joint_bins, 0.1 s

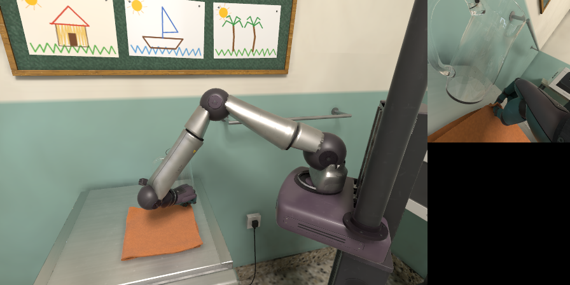R joints -18 70 23 78 118 -95 -6, 507 96 23, 10 -41 -91, -24 -89 38, 0, tips 14 40 123, 17 53 124, 7 45 63, -10 43 56, -22 42 51. Torso joints 752. Camera 35 695 576, 47 -81 -36, -86 -51 1

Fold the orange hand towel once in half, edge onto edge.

128 127 128 129 128 128 128 0 128 125 129 128 130 129 128 128 128 128 128 129 128 128 128 128
